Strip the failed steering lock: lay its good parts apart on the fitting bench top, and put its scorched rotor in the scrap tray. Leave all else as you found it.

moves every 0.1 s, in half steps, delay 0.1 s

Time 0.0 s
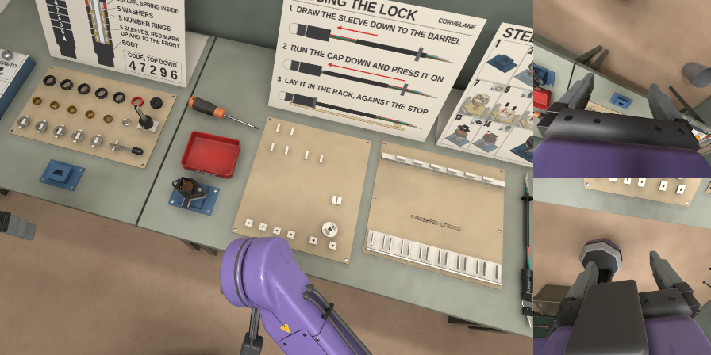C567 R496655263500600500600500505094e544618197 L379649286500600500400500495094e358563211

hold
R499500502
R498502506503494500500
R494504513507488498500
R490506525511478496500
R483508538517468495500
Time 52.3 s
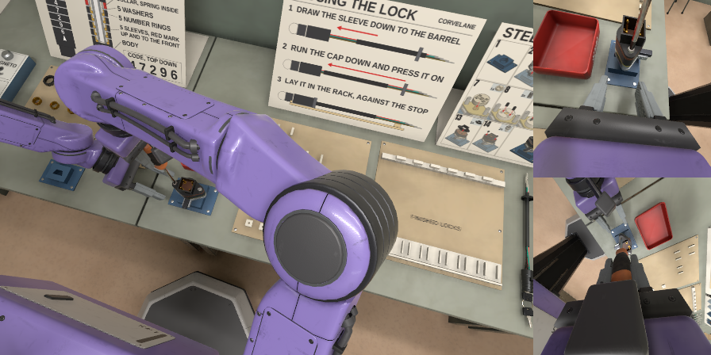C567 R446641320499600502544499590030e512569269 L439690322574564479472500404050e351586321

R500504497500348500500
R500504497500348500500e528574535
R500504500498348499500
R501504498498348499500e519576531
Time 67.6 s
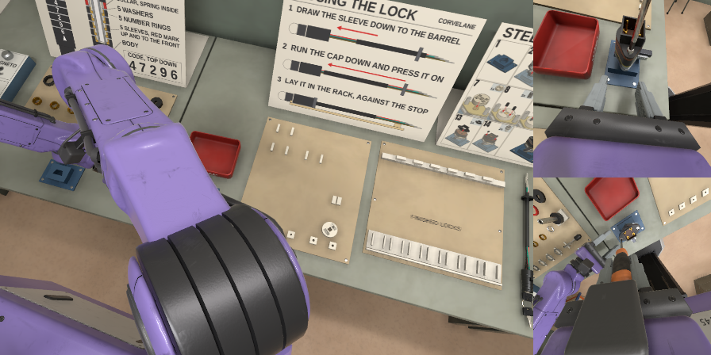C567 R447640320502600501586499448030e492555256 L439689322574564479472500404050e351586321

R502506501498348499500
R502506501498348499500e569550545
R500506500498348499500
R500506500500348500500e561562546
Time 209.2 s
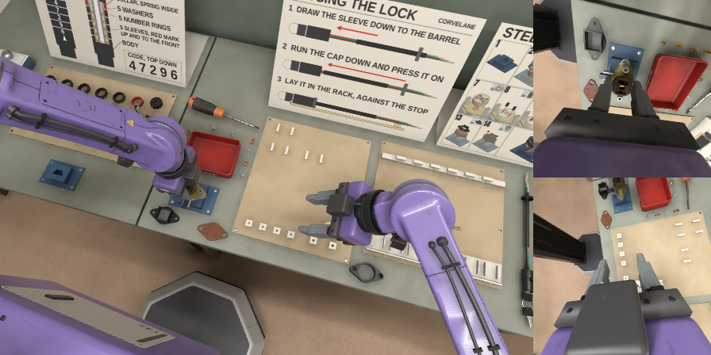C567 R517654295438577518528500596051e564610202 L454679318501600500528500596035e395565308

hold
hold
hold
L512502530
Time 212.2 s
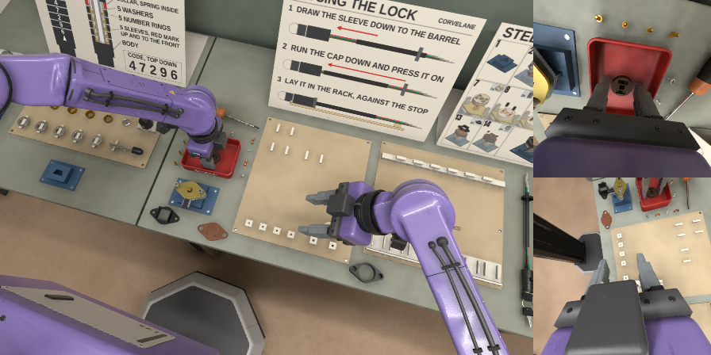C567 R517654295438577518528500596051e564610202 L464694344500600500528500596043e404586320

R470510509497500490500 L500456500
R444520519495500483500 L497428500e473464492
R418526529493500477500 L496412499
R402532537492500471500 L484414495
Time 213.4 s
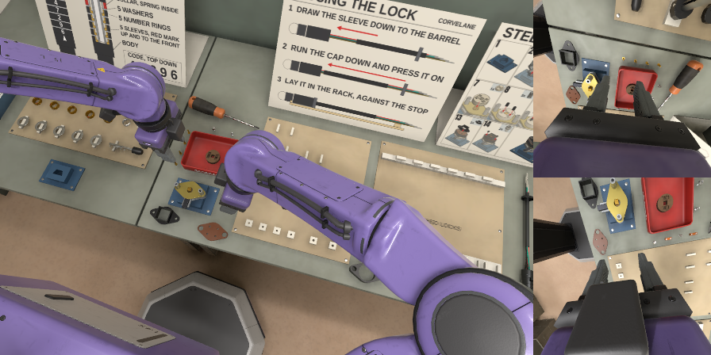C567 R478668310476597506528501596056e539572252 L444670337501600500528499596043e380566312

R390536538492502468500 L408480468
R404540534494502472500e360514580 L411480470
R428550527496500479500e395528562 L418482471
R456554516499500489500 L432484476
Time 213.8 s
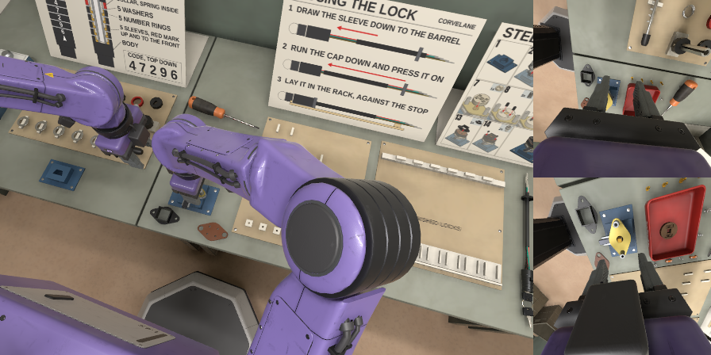C567 R459674316495600501529501596056e513570270 L428666332501600500527499596043e365561307

R481552508 L448488482
R495538503 L466492488
R499522502
hold
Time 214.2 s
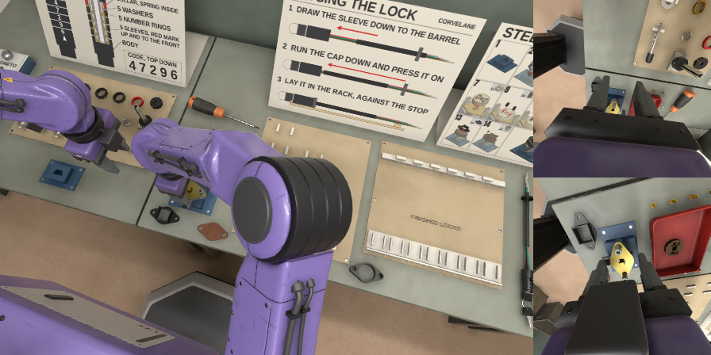C567 R454683318500600500529500596056e504575276 L418664328501600500528500596043e355560301

hold
hold
hold
R501498498500500500460
R500498500500500500460
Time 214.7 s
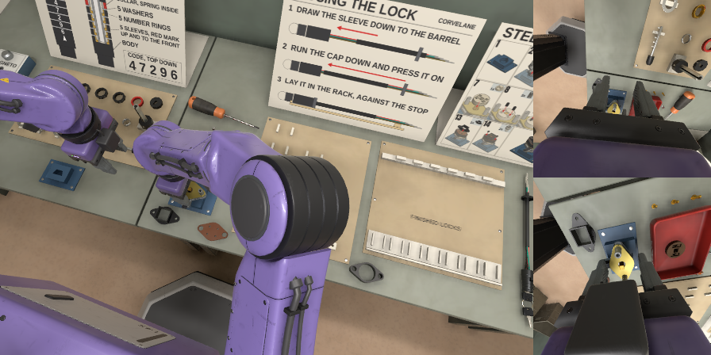C567 R454684318500600500529500596056e503576276 L417664328500600500528500596043e354560301

R500500500500500500460
R500500500500500500490
R500500500500500500490
R500500500500500500490
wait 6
R500486500
R500472500
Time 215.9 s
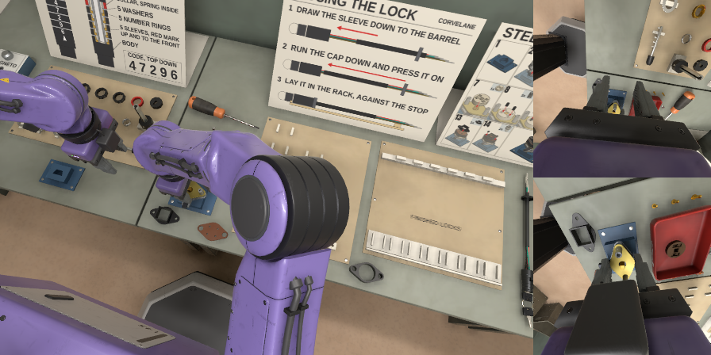C567 R454684318500600500529500596043e503576276 L417664328500600500528500596043e354560301

R500460500
R500460500
R500472500
hold
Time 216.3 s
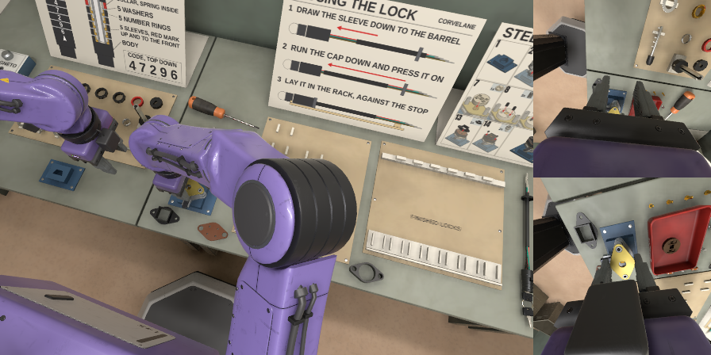C567 R454679318500600500529500596043e504573274 L417664328500600500528500596043e354560301

hold
R500498500
hold
R504498498
R524498489
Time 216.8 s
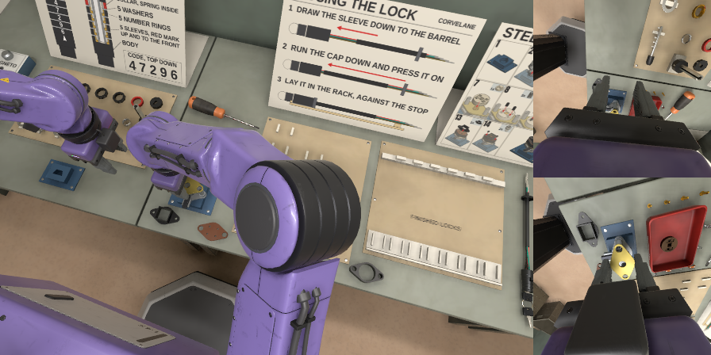C567 R454677318500600500529500596043e505572274 L417664328500600500528500596043e354560301

R551496477
R583494464e566480463
R607492452e581478450
R622496446e591480440
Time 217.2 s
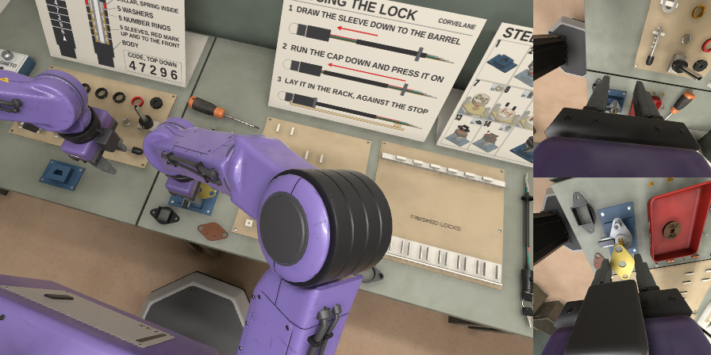C567 R463676314499600500529500596043e510570270 L417664328501600500527500596043e354560301

R626502444498500499500e591486434
R628506446e589492430
R628510446e585498425
R629512444e582504420
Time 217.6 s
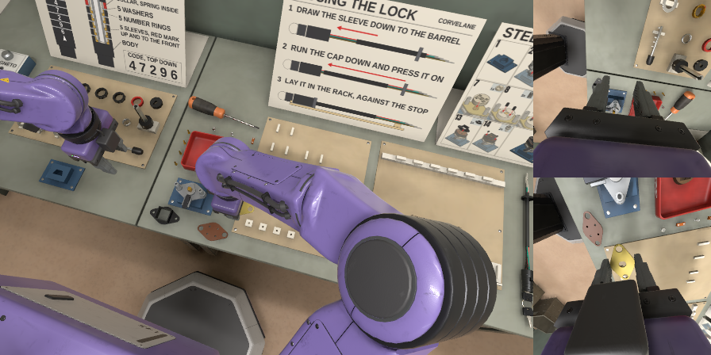C567 R485676305499600500529500596043e526567259 L417664328500600500528500596043e354560301

R627512443e580510413
R627512443e576516407
R627512443e571522401
R629512444e565528396
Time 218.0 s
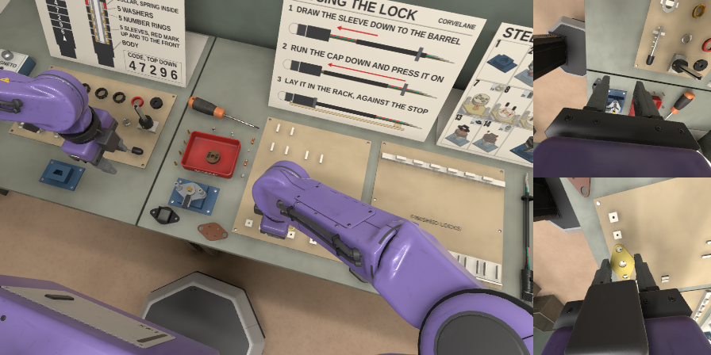C567 R507679295499600500529500596043e541569244 L417664328500600500528500596043e354560301

R629514444e558532392
R629512444e549536393
R629514444e539538393
R629512444e528538397
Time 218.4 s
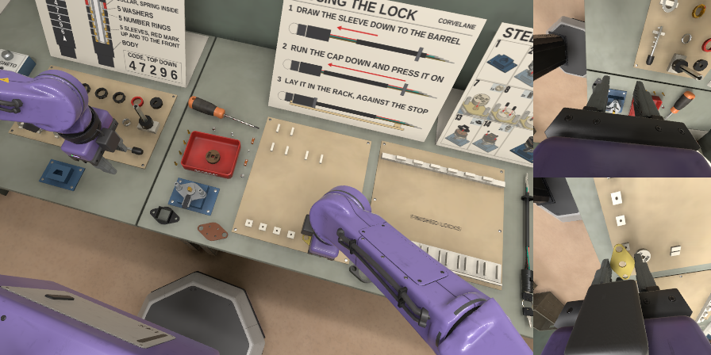C567 R529681286499600501529500596043e552575225 L417664328500600500528500596043e354560301

R627514443e514528412
R626514444e487482452
R627514443e466448491
R632510444e462440513
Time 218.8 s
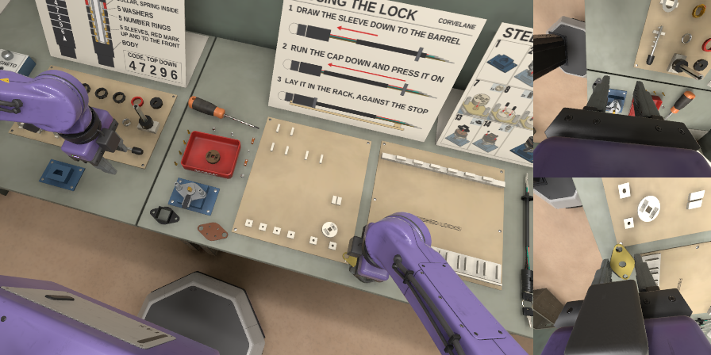C567 R550683276499600500528500596043e555579209 L418664328500600500528500596043e354560301

R629512447e474462513
R610528455e494488521
R583548464e507506533
R550554479e510510542
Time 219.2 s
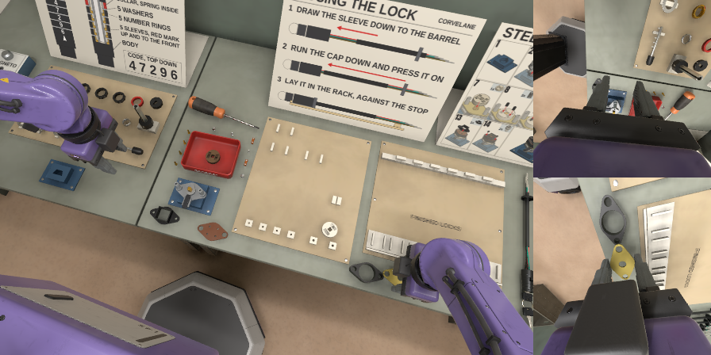C567 R571687267499600500529500596043e551572211 L417664328500600500527500596043e354560301

R523548490e509512537
R506534499
R498522499
R498512499
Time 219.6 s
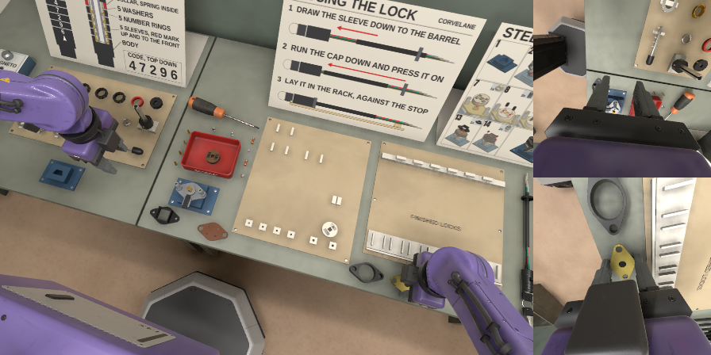C567 R575695266500600500529500596043e553574217 L417664328500600500528500596043e354560301

hold
hold
hold
R500500500500500500514
R500500500500500500508
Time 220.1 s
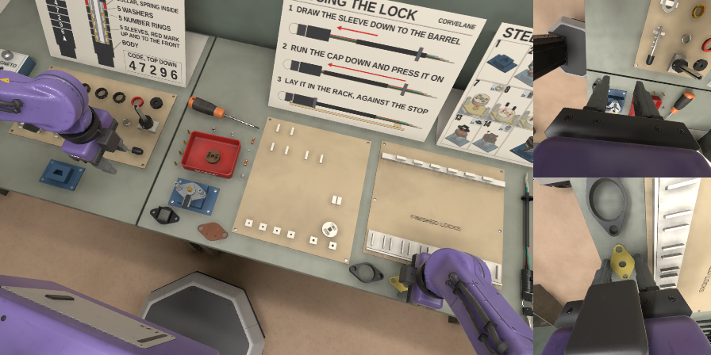C567 R575696266500600500529500596043e553575218 L417664328500600500528500596043e354560301

hold
hold
R500496500 L501500498500498500475
R500474500 L515506491500480500500
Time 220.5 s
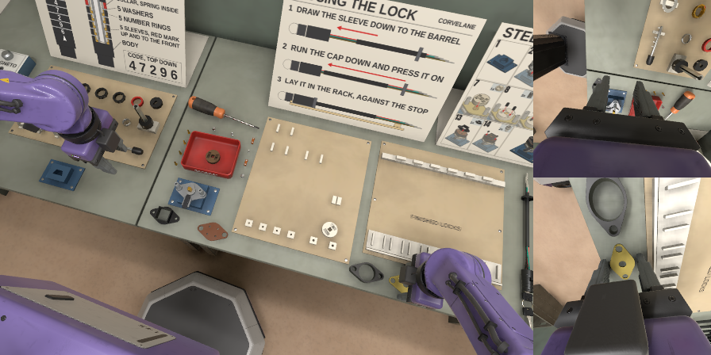C567 R575696266500600500529500596051e553575218 L417664328500600500528500596043e354560301

R496446502502500501500e472462493 L531510484500458500500
R480418509504500514500e461450484 L552518473500432500500
R459406519506500525500e458448482 L569522465500410500500
R430412534509500533500e461454492 L579528458500396500500
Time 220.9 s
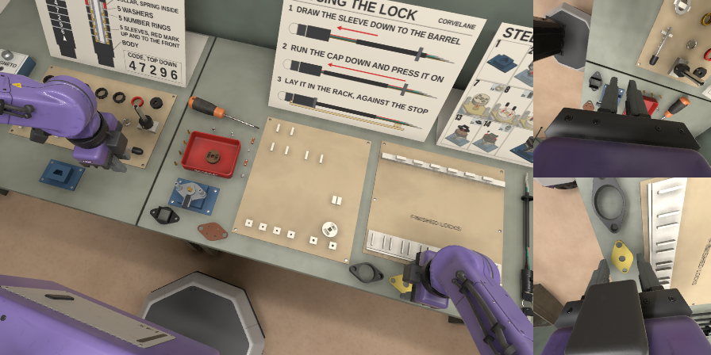C567 R574689266498600501529500596051e549570217 L422665326500600500507500600018e362557300

R407428546510498536500e463460509 L586528456500388500500
R390440555511498537500e463464524 L587530455498386499500
R384446559510498536500e466470527 L586530456500386497500
R381446559510500536500e476480514 L579532458500386497500
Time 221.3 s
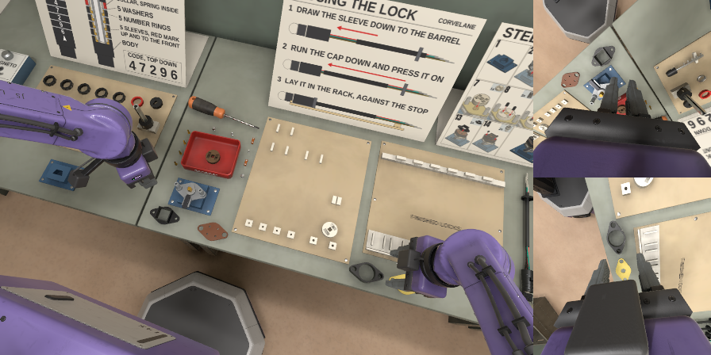C567 R560675273479598506528500596051e542562217 L436670319499600500446500584018e385553295

R383446557511500537500e491494498 L574534462501392498500
R383444557510500539500e504504488 L558540469498420499500
R385444557511500537500e513510487 L540546478498454499500e559524496
R385444557510500536500e516512490 L520544491e535524517
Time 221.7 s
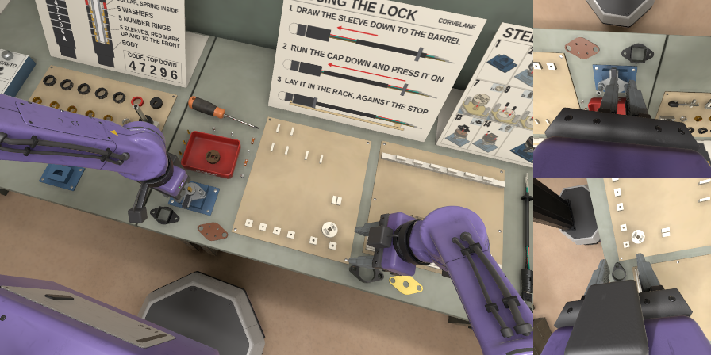C567 R540666283460591512528500596051e539560218 L449676312499600500407499536018e405554287

R390446555509500533500e518514494 L507540498e521522522
R408454545508500529500e517516498 L502532501501498498500e513516518
R431466532507500523500e516514500 L500526500
R462480519
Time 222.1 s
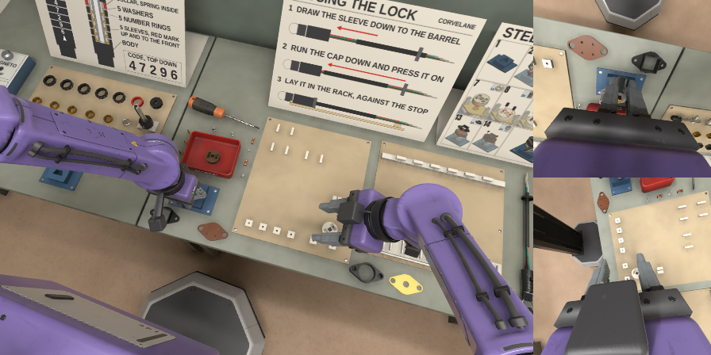C567 R522657292444581517528500596051e541561217 L451683311500600499404500528018e410558290

R483490509
hold
hold
hold
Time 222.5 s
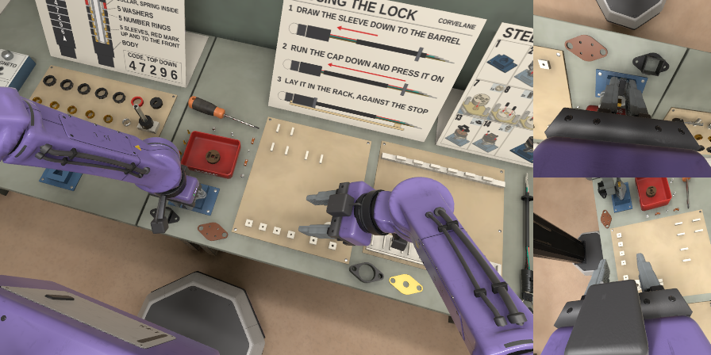C567 R517654295439577518528500596051e542562217 L451685311500600500404500528018e411559291

L500500500500500500482
hold
hold
hold
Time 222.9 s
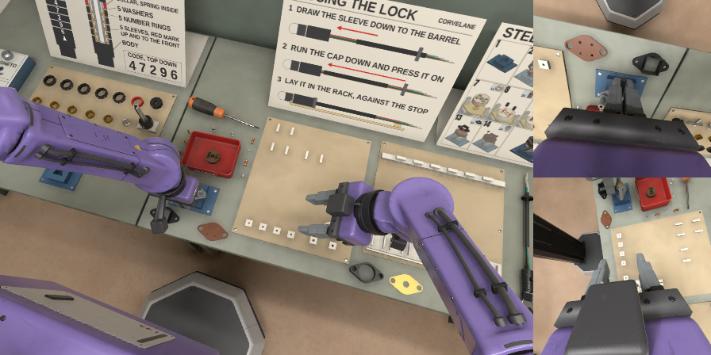C567 R517654295439577518528500596051e542562217 L451685311500600500404500528009e411559291

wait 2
Le493502509
Le479506527
Le467510545
Le459514554
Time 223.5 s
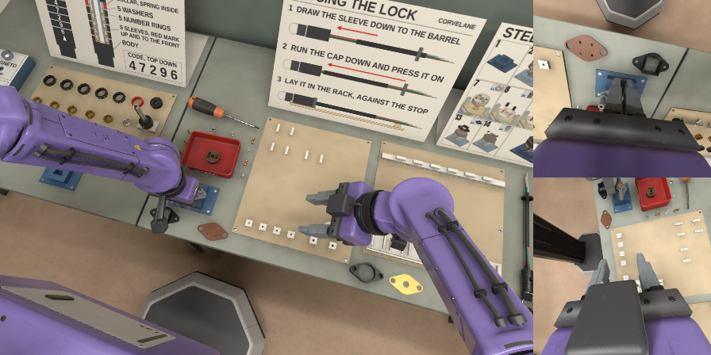C567 R517654295439577518528500596051e542562217 L451685311500600500404500528009e410560293

Le455518559
L500500500e451524561
Le450530563
L500492500e454524548
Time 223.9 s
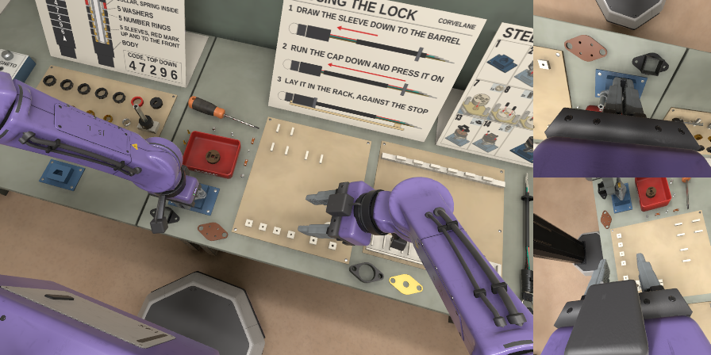C567 R517654295439577518528500596051e542562217 L451685311500600500404500528009e400564305

L500480500
L500460500
L498444499
L498444480
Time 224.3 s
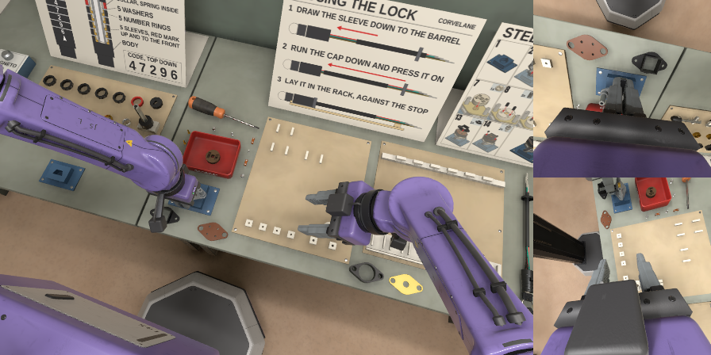C567 R517654295439577518528500596051e542563217 L451682311500600500404500528009e395565308

L498456455
L498498442
L498544448e542504490
L500576464
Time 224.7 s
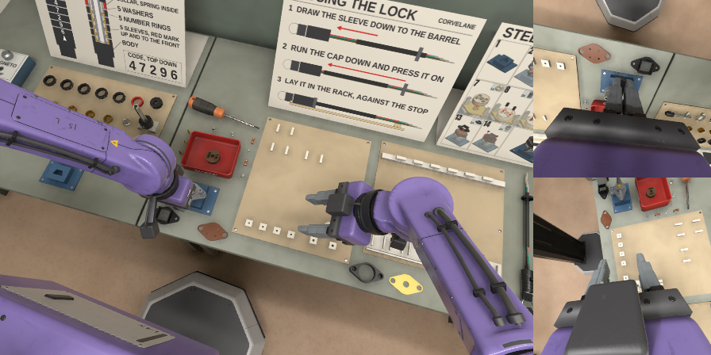C567 R517654295439577518528500596051e542563217 L451675305500600500404500528009e393560303

L499586482
L499576494
L498560499
L498544499
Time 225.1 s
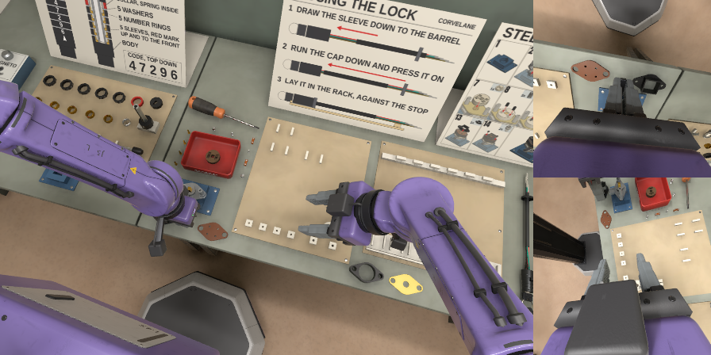C567 R517654295439577518528500596051e542563217 L451688301500600500404500528009e403564304

L500530500
L499518502
hold
hold
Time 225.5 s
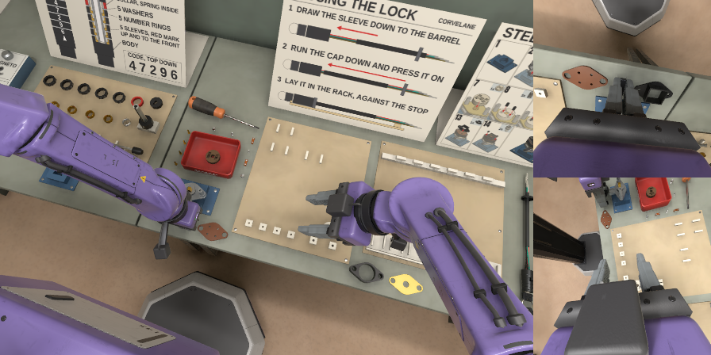C567 R517654295439577518528500596051e542562217 L451695301500600500404500528009e409567304

hold
L500500500500500500514
L501500498500500500508
hold
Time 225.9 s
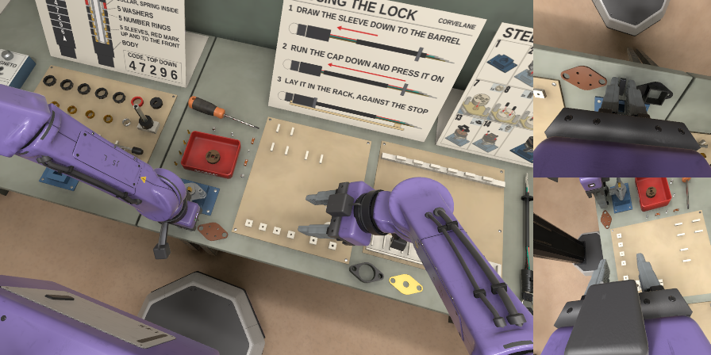C567 R517654295439577518528500596051e542563217 L451695301500600500404500528023e409567304

L500486500
L500466500500502500500e469486506
L500442500500530500500
L499426502500568500500
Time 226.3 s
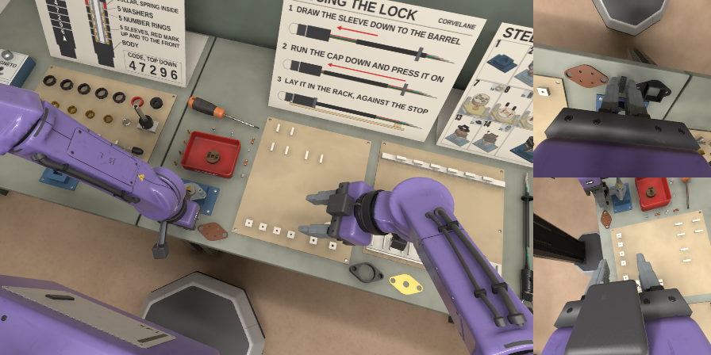C567 R517654295439577518528500596051e542562217 L451690300500600500405500532017e404565305

L499418504500602500500
L501420511500620500521e403514548
L505438529500626500500e414536557
L507460552500626500500e430554562
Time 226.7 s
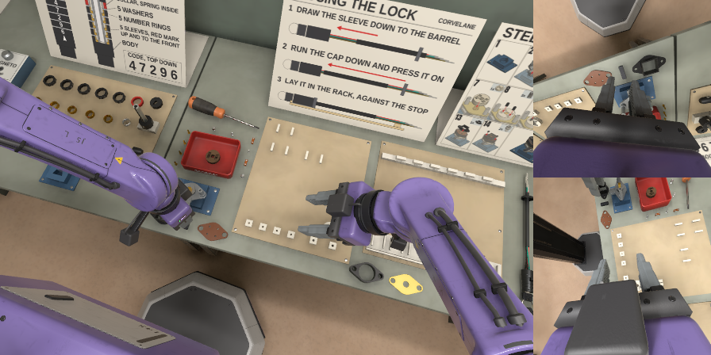C567 R517654295439577518528500596051e542562217 L451678301501600500437500577038e392565309

L510486572500626500500e449568561
L510504580502624501500e461576558
L509522569502602501500
L507536552502568501500
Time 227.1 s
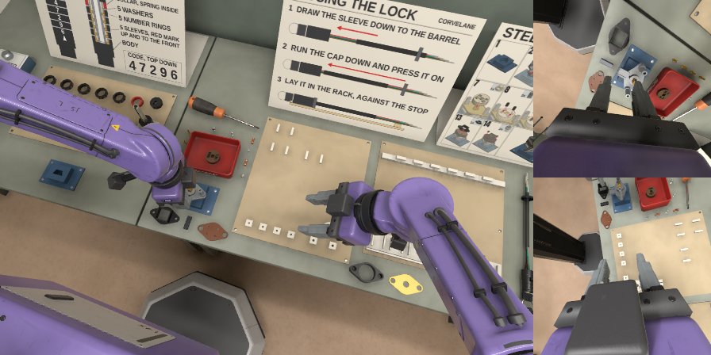C567 R517654295439577518528500596051e542562217 L453676314500600499513501599038e381579322

L503542531500534500500
L502540514501514498500
L502534504
L500528500
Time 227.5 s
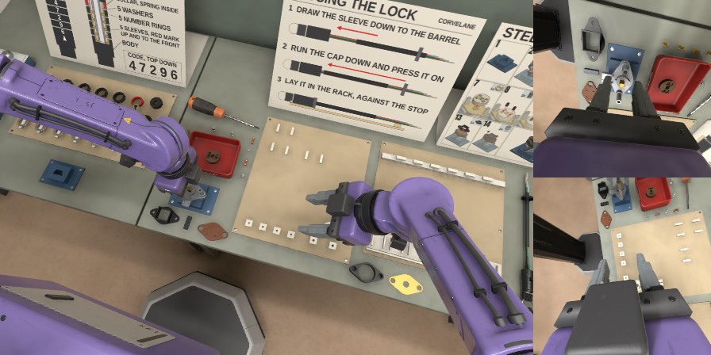C567 R517654295439577518528500596051e542562217 L454682318500600499528501596038e381584325

L500518500
L500510500
hold
hold
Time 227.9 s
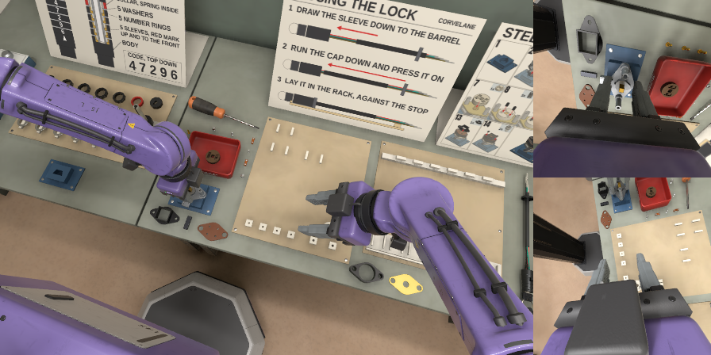C567 R517654295439577518528500596051e542562217 L454685318501600500528500596038e383585325

hold
L498500499500500500462
hold
hold
hold
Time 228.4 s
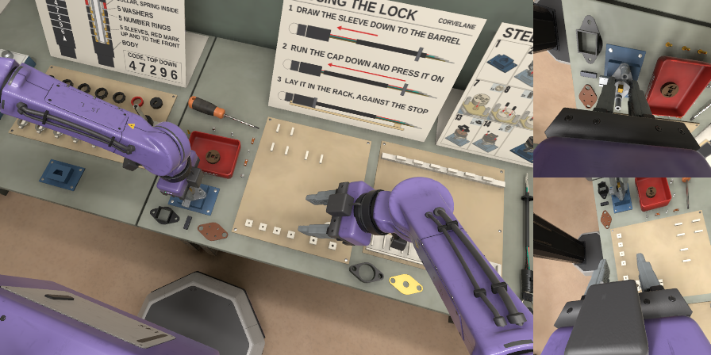C567 R517654295439577518528500596051e542562217 L454685318501600500528500596026e383585325

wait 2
L500496500
L500484500
L500470500e491490495
L500454500e485484493
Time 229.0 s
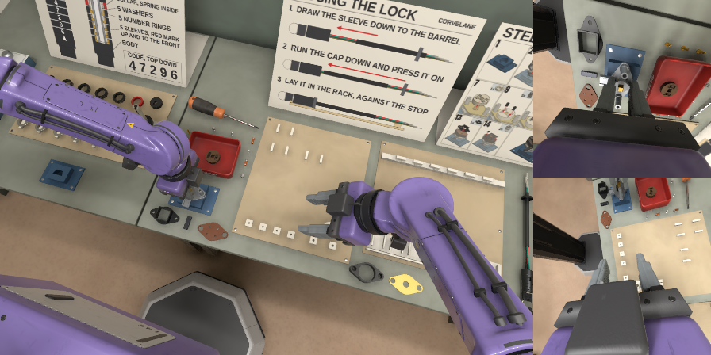C567 R517654295439577518528500596051e542562217 L454684318501600500528500596026e383585325

L500448500e482480491
L500460500
hold
hold
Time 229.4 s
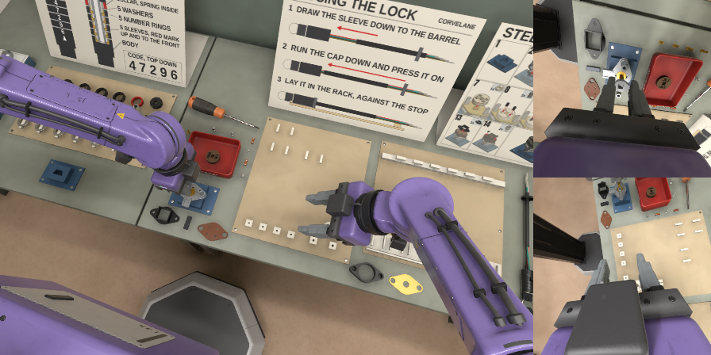C567 R517654295439577518528500596051e542562217 L454677318501600500528500596026e380582324

L500498500
hold
L494500501
L471498505
L438500510
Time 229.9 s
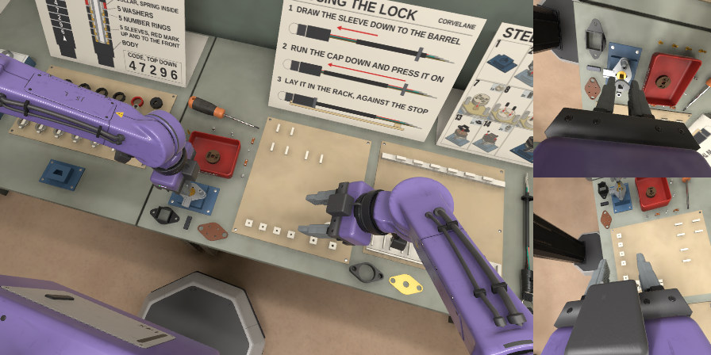C567 R517654295439577518528500596051e542562217 L453676318501600500528500596026e379581323

L406510515e413506497
L392530516e403518497
L419562512e443534508
L458588505e491542518
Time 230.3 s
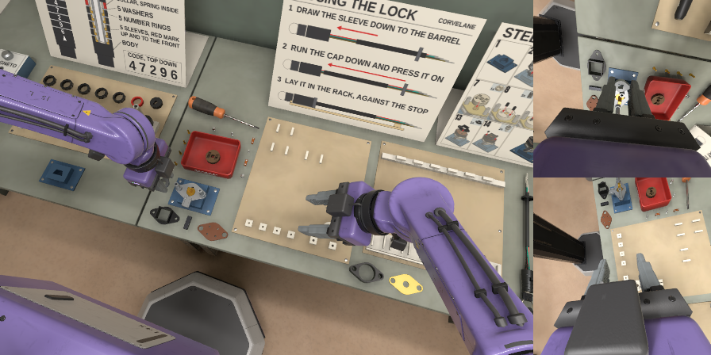C567 R517654295439577518528500596051e542562217 L438679321501600500528500596026e366582323

L489586501e521540522
L500568500e522534517
L500544500e514524511
L498528499
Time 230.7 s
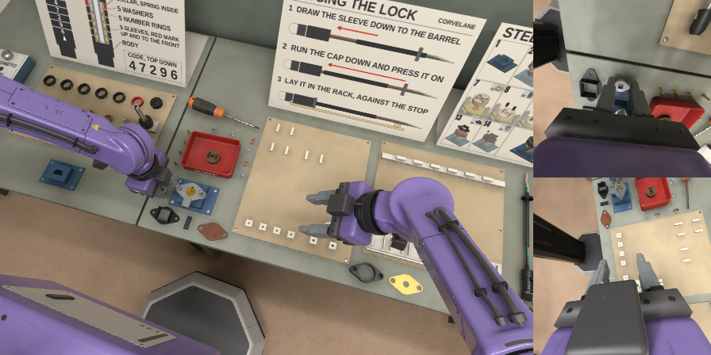C567 R518654295439577518528500596051e542562217 L435693321500600500529500596026e366589326

L498514499
hold
hold
hold
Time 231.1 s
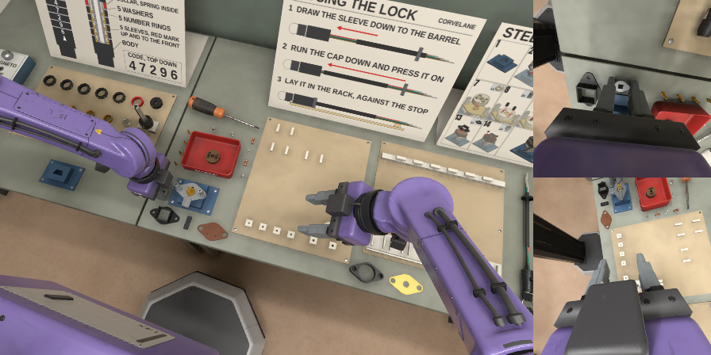C567 R517654295439577518528500596051e542562217 L435695321501600500528500596026e367591327

hold
L500500500500500500514
L500500500500500500508
hold
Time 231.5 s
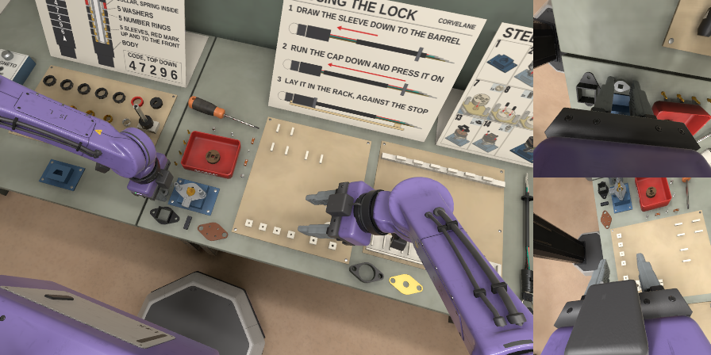C567 R517654295439577518528500596051e542562217 L435695321501600500528500596039e367591327

hold
L500496500
L498480499
L500456500
L500418500e475460477
